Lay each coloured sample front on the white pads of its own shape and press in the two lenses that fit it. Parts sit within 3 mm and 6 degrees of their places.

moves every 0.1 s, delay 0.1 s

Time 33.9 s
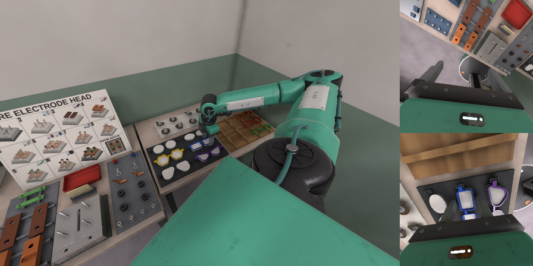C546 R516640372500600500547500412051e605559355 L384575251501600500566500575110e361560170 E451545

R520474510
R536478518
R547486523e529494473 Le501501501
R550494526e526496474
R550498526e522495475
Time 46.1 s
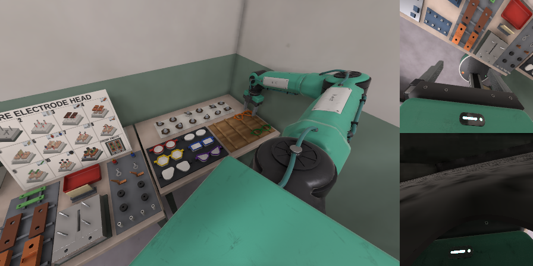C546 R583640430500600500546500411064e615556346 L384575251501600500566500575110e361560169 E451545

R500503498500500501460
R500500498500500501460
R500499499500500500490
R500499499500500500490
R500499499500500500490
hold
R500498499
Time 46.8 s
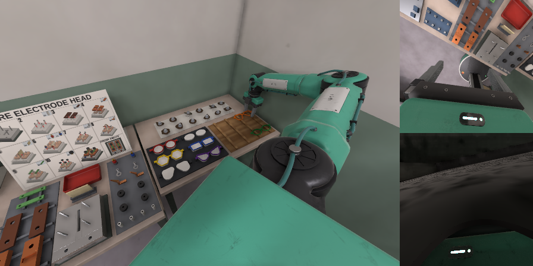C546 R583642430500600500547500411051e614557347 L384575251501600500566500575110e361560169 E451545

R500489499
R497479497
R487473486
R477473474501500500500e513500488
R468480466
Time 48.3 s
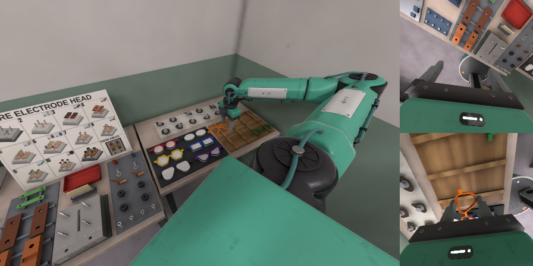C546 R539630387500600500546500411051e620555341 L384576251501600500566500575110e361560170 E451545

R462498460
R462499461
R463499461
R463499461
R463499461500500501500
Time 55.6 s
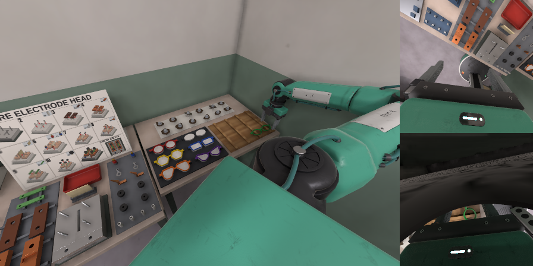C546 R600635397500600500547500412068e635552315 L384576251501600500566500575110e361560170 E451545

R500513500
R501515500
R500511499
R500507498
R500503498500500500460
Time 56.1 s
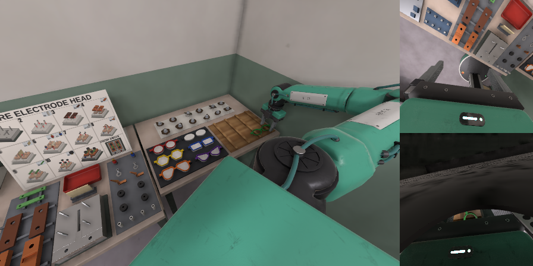C546 R600641397500600500547500412054e634553317 L384576251501600500566500575110e361560169 E451545

R501501499500500500460
R501499499500500500490
R501499499500500500490
R501499498500500500490
hold
R500497499
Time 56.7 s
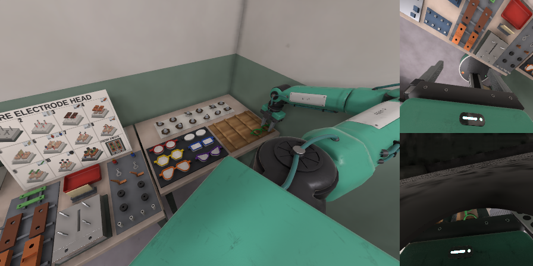C546 R600642398500600500547500412041e634553317 L384576251501600500566500575110e361560170 E451545

R500488499
R496479499e502501496
R480474497
R462476495
R451485494
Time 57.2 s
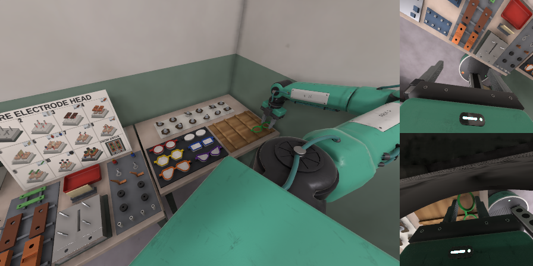C546 R596635397500600500547500412041e635553316 L384576251501600500566500575110e361560170 E451545

R446493494e490504521
R445498493
R445498493
R445499493
R445499493
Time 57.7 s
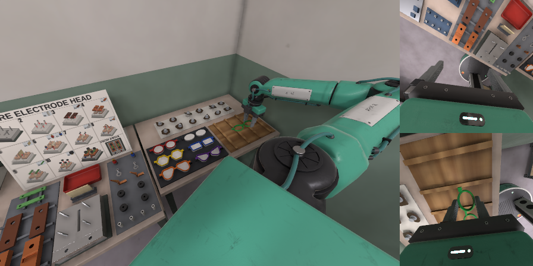C546 R569631395500600500547500412041e629553327 L384576251501600500566500575110e361560170 E451545

R445499493
R445498493
R446499494
R446499493
R445499493501500501500
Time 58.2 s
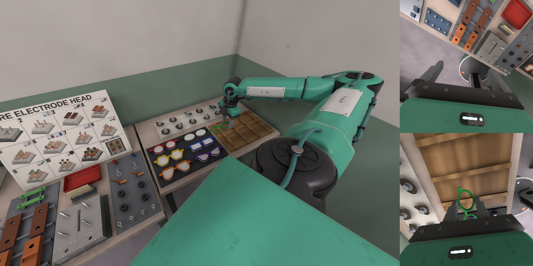C546 R539631392500600499547499412041e617556344 L384576251501600500566500575110e361560169 E451545

R446500493
R450503494
R456506495
R470510496
R485512497
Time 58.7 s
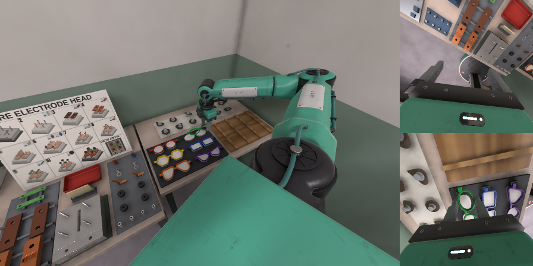C546 R512633389500600500547500412041e599560359 L384576251501600500566500575110e362560169 E451545

R495508498
hold
hold
hold
R500503499500501500500
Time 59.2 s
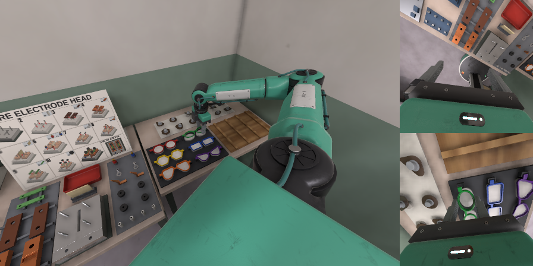C546 R508637389500600500547500412041e596561362 L384576251501600500566500575110e361560169 E451545

R499507498
R499508498
R500506499
R500505499
R500504499
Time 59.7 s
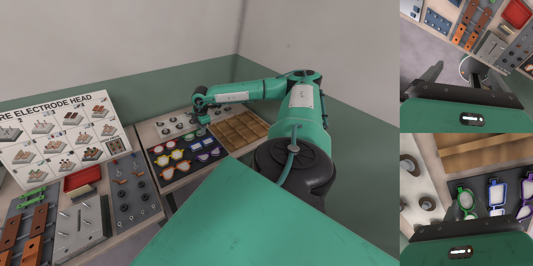C546 R507640389500600500546500411041e595562362 L384576251501600500566500575110e362560169 E451545

hold
hold
hold
R501499499500500500514
R501499499500500500511
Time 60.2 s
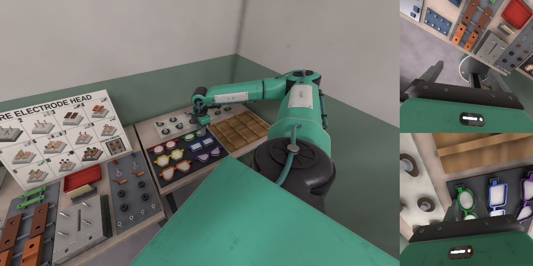C546 R507641389500600500546500411042e594562363 L384576251501600500566500575110e361560169 E451545

hold
R500497499
R500490499
R499482501500500500484
R495475511
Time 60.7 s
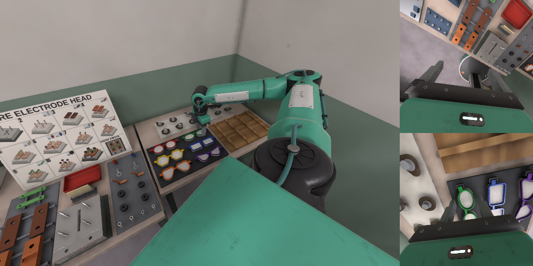C546 R507639389500600500546500411042e595562362 L384576251501600500566500575110e362560169 E451545

R489473524e487496508
R484481534e477497513
R481492540
R482500538
R485502533501500500500
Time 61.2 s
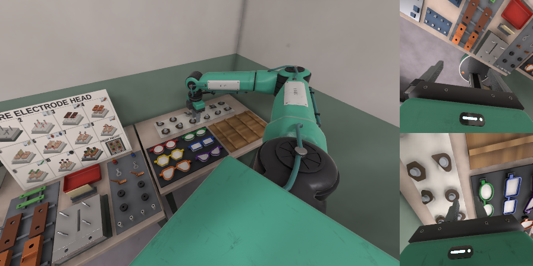C546 R500630405500600499546499411036e587561367 L384575251501600500566500575110e362560169 E451545

R491506521
R496508510
R499505503
R500501500
hold
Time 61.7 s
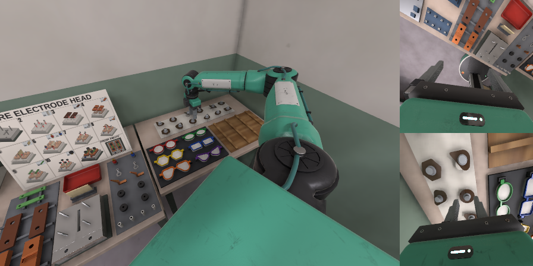C546 R497633413500600500546500411036e579562370 L385575251501600500566500575110e362560169 E451545

hold
R500506498500500500496
R499513497
R499515497
R500512498
R500507498
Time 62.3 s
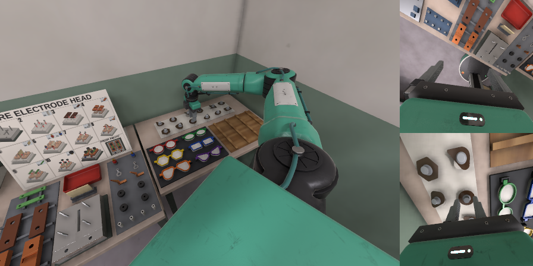C546 R496637412500600500546500411032e578564370 L384575251501600500566500575110e362560169 E451545

R500504499500500500468
R500501499
R501499499
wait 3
R500497499
R500489498
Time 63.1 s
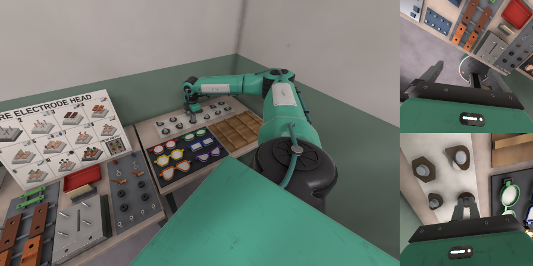C546 R496640412500600500546499411014e578564370 L385575251501600500566500575110e362560169 E451545

R498480496
R488476484
R477477470e490493504
R470485461
R469493458
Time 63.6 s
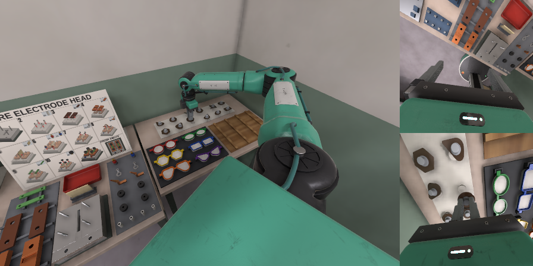C546 R491631406500600500547500411014e577562370 L384575251501600500566500575110e361560169 E451545

R468498457500500501500
R468498456
R468499456
R469499457e468500507
R468500457e467502506
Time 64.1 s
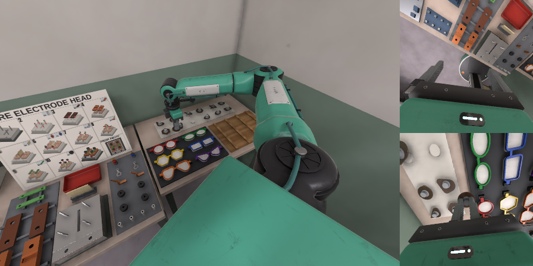C546 R474630384500600500546500411014e567563374 L385575251501600500566500575110e362560169 E451545

R468499458e465503505
R471502460
R475505465
R483509476
R491510487
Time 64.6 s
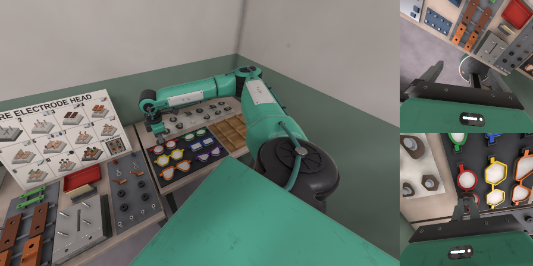C546 R458631363500600500546500411014e550565376 L385575251501600500566500575110e362560169 E451545

R498507495
hold
hold
hold
hold
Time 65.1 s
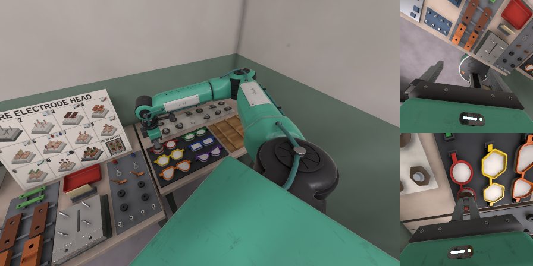C546 R456634360500600500546500411014e547566376 L385575251501600500566500575110e362560169 E451545

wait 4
R502504499
R502508499
R502509499
R501506499
R501505499
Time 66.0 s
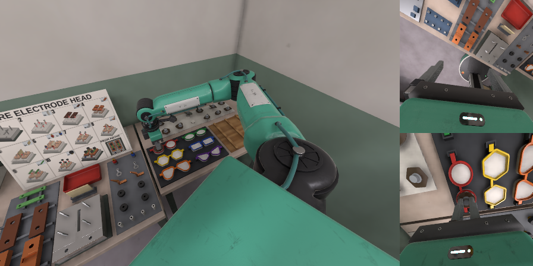C546 R456637360500600500546500411014e547567376 L385575251501600500566500575110e362560169 E451545

R500504499
R500504499
R501505499
R501505499
hold
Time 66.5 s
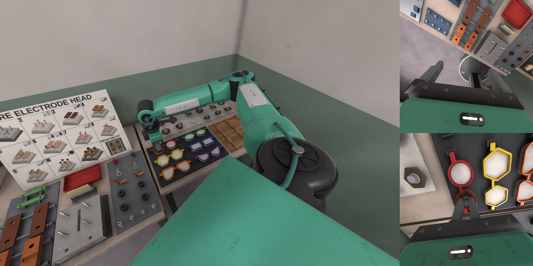C546 R456639360500600500546500411014e547568376 L385575251501600500566500575110e362560170 E451545

hold
R501503499
R501501499500500500518
R501500499
hold
hold
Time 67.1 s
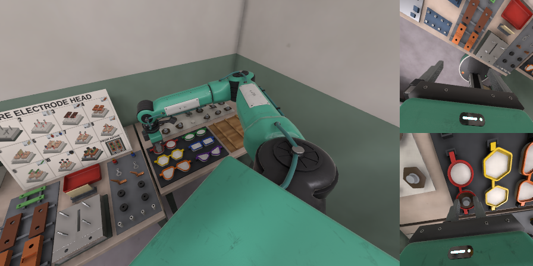C546 R456639360500600500547500411032e547568376 L385575251501600500566500575110e362560169 E451545

R501496500
R501488500
R501481504500500500504
R503478519
R505480535
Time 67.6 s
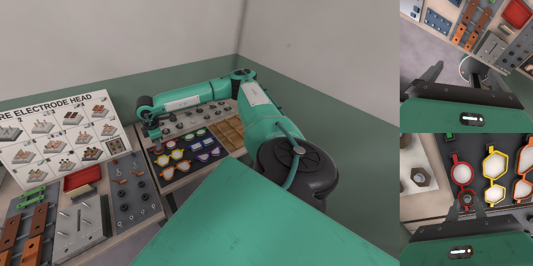C546 R456634361500600500547500412036e548567376 L385575251501600500566500575110e362560169 E451545

R506487546e507492500
R506495549e506495500
R506500547e502498500
R506504541
R504506528
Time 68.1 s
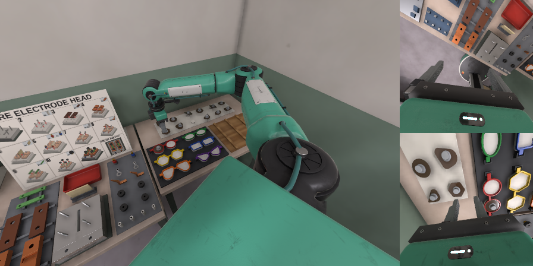C546 R459630385500600500547500411036e552564376 L385575251501600500566500575110e362560169 E451545

R502508514
R501505505
hold
hold
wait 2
R500507498500499500496
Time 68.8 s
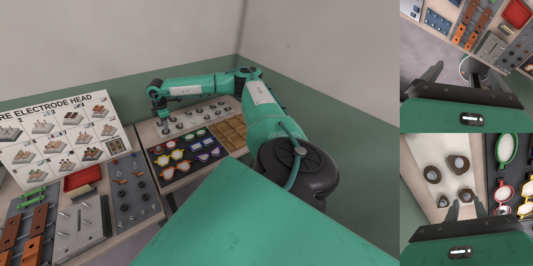C546 R460633392500600500547500411036e552565376 L385576251501600500566500575110e362560169 E451545

R500515497
R500516498
R500511499
R500507499
R500504499500500500468
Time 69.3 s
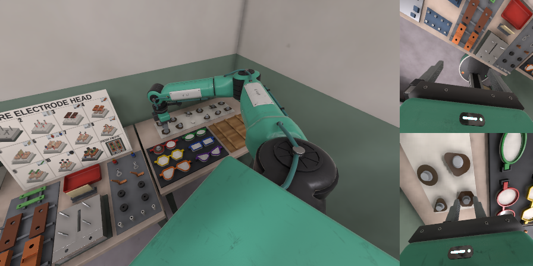C546 R460639391500600500547500412032e551567376 L385576251501600500566500575110e362560169 E451545

hold
R501499499
hold
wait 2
R500497499
R500488498
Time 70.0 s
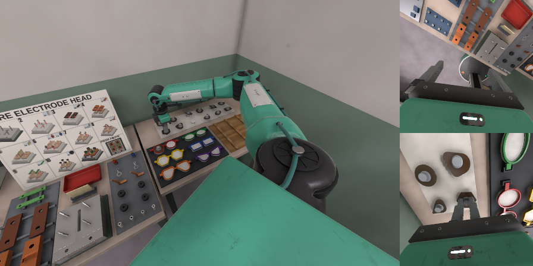C546 R460640391500600500547500412014e551568376 L385576251501600500566500575110e362560169 E451545

R501479494500501500500
R503477476501506500500
R505481458501511500500
R506489447500513500500
R506495444499513500500e501499500
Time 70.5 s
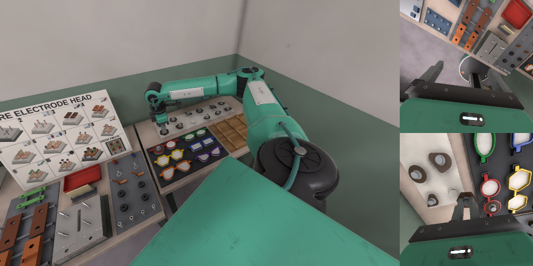C546 R461631379500600501538501407014e554565376 L385576251501600500566500575110e362560169 E451545

R506499444499513500500e498500500
R506500445499513500500e494502500
R506502447499513500500e493502501
R506504452500512500500e491505501
R504507467500507500500e490507500
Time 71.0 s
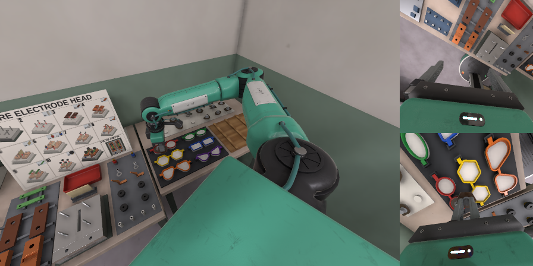C546 R463631351500600500514500401014e553565376 L385575251501600500566500575110e362560169 E451545

R502510481
R501507492
hold
hold
R501504499500501500500
R501508498500502500500
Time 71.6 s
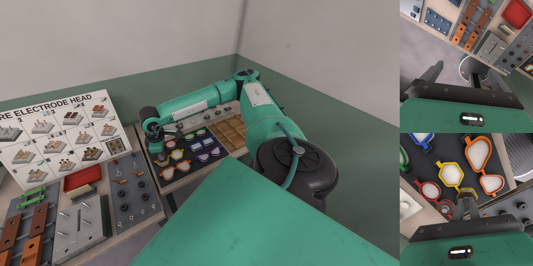C546 R464634344500600500511500401014e551567376 L385575251501600500566500575110e362560169 E451545

R501508498
R501506499
R501505499
R500504499
R500504499
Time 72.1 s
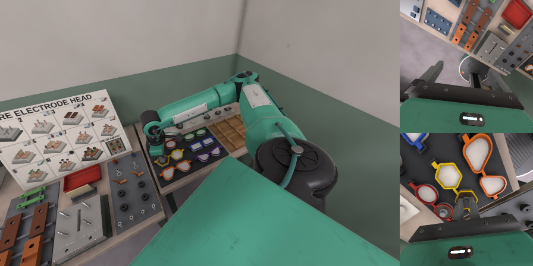C546 R464638343500600500509500400014e551569376 L385575251501600500566500575110e362560169 E451545

R501505499
R501505499
hold
hold
R501503499
R501502499500500500518
